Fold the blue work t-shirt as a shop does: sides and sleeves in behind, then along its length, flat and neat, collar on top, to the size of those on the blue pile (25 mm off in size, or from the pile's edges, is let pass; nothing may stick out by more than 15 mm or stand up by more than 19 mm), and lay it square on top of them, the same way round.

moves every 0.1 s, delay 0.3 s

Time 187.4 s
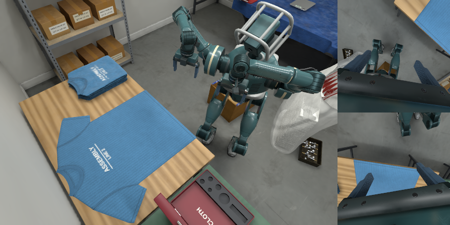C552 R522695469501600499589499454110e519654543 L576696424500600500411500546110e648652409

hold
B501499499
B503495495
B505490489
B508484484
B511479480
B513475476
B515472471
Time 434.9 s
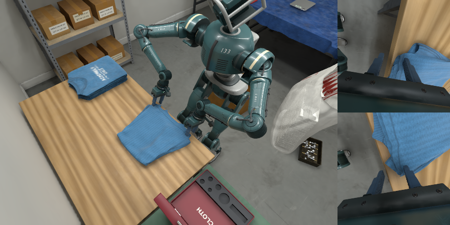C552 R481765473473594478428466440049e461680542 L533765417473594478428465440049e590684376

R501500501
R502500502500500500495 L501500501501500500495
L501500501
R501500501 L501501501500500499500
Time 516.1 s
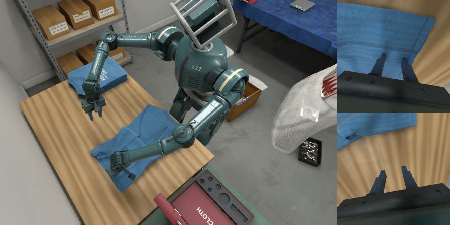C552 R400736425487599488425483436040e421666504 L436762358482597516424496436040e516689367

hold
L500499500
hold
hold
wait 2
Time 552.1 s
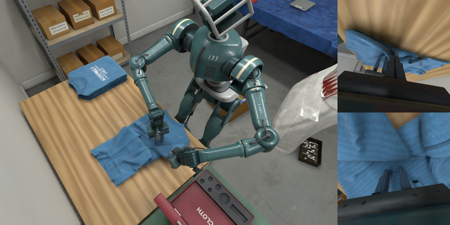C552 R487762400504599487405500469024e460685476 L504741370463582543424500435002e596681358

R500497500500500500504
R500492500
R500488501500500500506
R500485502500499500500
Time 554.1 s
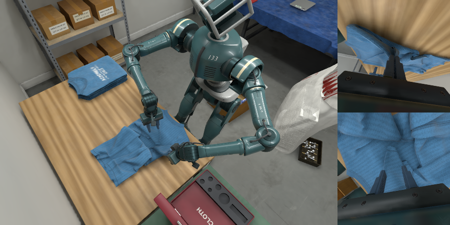C552 R479745412505599489410500457040e451676487 L503738373464583541424500434002e596679357

R479495524501495501500 L493489517497499497500
R479495524501495501500 L493488517497498497500
R479494525502494501500 L493488517497498497500
R479494525502495501500 L493489517497498497500
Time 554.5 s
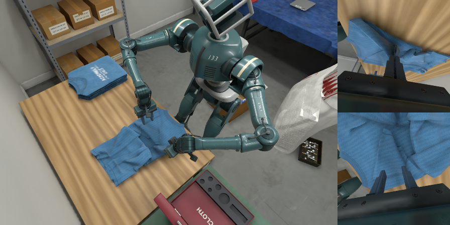C552 R470741423505600492414500449040e447673497 L501734378467587537426500433002e594677357

R480496523502496501500 L492492518497498497500
R480498521501496501500 L491496519496498497500
R480498520501496501500 L490498520496498497500
R480498521502496501500 L490498520497498497500
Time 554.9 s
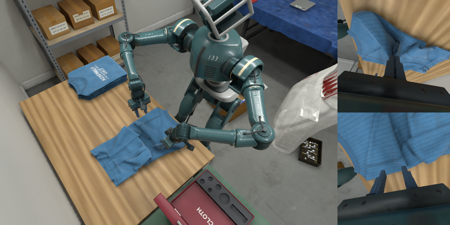C552 R461739433504600494418500442040e444671508 L498729386470590532428500431002e589673357

R480498521502496501500 L490498520497498497500
R482499519501496501500 L491498519497498497500
R489499512 L495499512
hold
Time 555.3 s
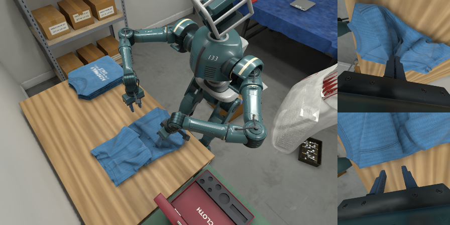C552 R453738443503600497422500437040e443670517 L494728394473593526430500429002e581671358

R500500500
L500500499500499500500
hold
hold
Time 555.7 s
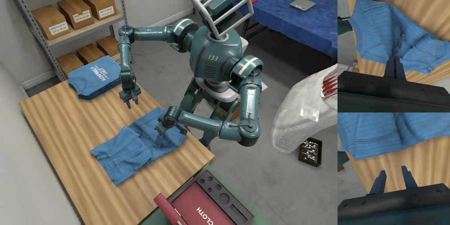C552 R449737447502600497424500435040e443670523 L492727398475594524430500428002e575670359

L500500500
R499500500 L499500502
R491499505 L493499509498498498500
R482497509 L486498517497497496500
R478497512 L483498521496496496500
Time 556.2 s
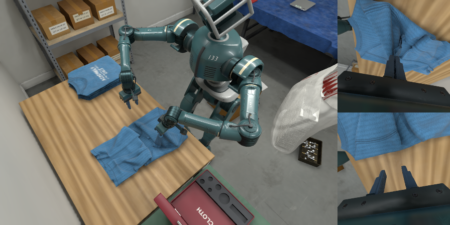C552 R449737447502600497424500435040e443670523 L492727398475594524431500428002e575670359

R478497512 L483499521496495496500
R481497510 L485504518497496497500
R482498508 L487509516498497498500
R483500507 L488513514499497498500
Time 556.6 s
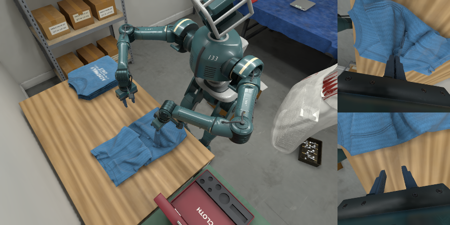C552 R443737450502600497424500435040e443670526 L487727404478596519434500425002e566668362

R483500508 L488513514499497498500
R483499508 L487513515499497498500
R483499508 L488513515499496499500
R485500506 L489515513499496499500
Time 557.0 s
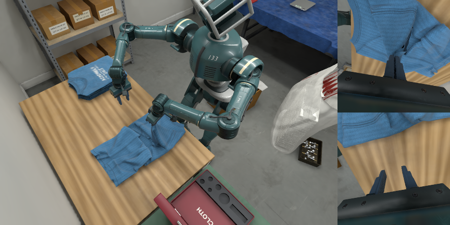C552 R435736454503600497424500435040e443669530 L481730411481597515438500422002e556668367

R488500504 L490516511499497499500
R490500503 L491517510499497499500
R490500504 L492518510499497499500
R490500504 L491518511499497499500
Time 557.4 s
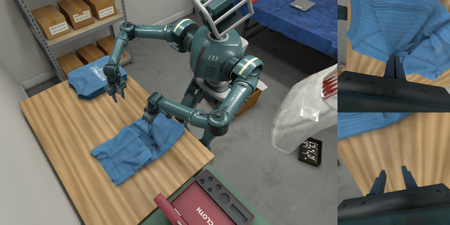C552 R427736458502600497424500435040e443670532 L476736417483598512442500419002e548671372

R490500503 L491518510499497499500
R490500502 L492518509499497500500
R491500500 L494518507500497500500
R492500500 L495519507
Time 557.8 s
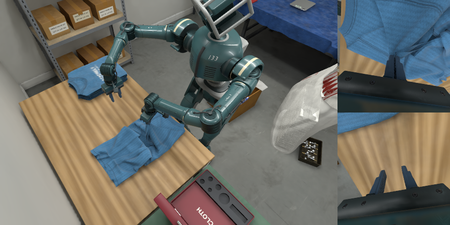C552 R423736459502600497424500435040e443670532 L472744422485598510445500416002e542675377

R493500500 L494517506500498500500
R495499500 L496510505
hold
L500500500
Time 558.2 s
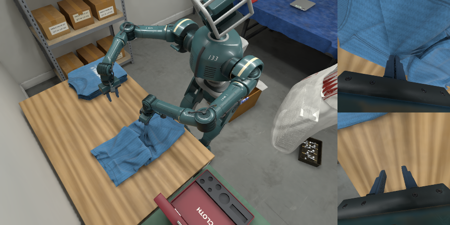C552 R419736460502600497424500435040e443670532 L469752425485598509449500414002e538679381

R500500500
hold
hold
L502501503
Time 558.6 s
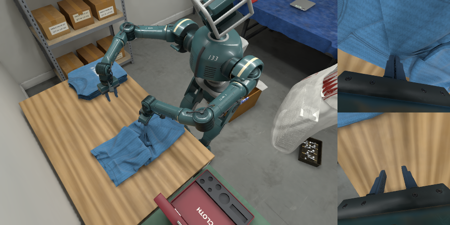C552 R418736460502600497424500435040e443670531 L468755426485598509450500414002e537681383

L504502505500500499500
L505503507
L505503507
L505504507499501499500
L505506506
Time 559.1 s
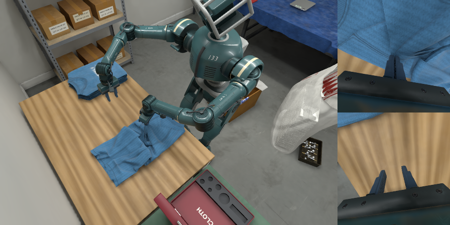C552 R418736460502600497424500435040e443670531 L469755428486599509450500414002e537681383

L505507506499501499500
L505507505500501499500
L503504503
hold
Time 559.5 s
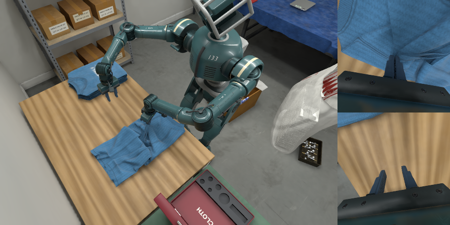C552 R418736460502600497424500435040e443670531 L472757431487599508449500414002e536682384

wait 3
L501502498
L502503496499501499512
L502502497
L501500499500500500500
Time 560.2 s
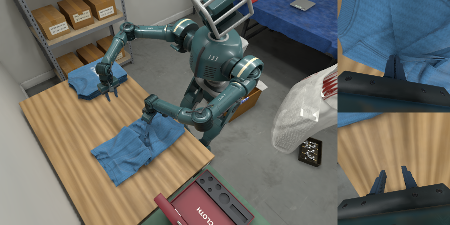C552 R418736460502600497424500435040e443670531 L473759432488599508448500415002e536683384

hold
L500500500500500500510
hold
hold
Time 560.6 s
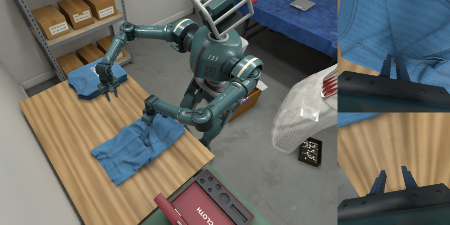C552 R418736460502600497424500435040e443670531 L473759431489599507447500415014e537683384

hold
L500500500500500500506
L500499500
L500497500500500500504
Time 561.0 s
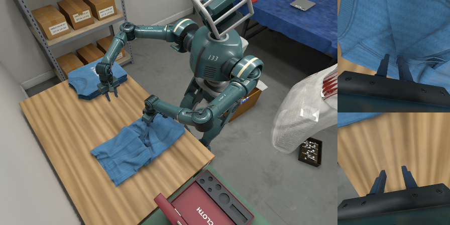C552 R418736460502600497424500435040e443670531 L473759431489599507447500415024e537683384

L500491499500501500500
L501484498500502500506
L501482496500502500500
L501482495499502499500
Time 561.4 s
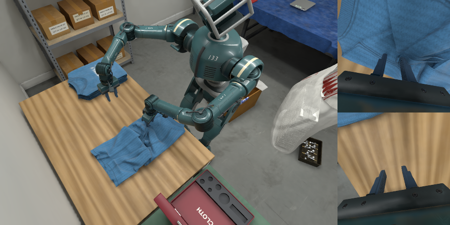C552 R418736460502600497424500435040e443670531 L473758431489599507447500415034e537683384

L501483494499502499500
L501484495500502499500
L500490497
L500497499
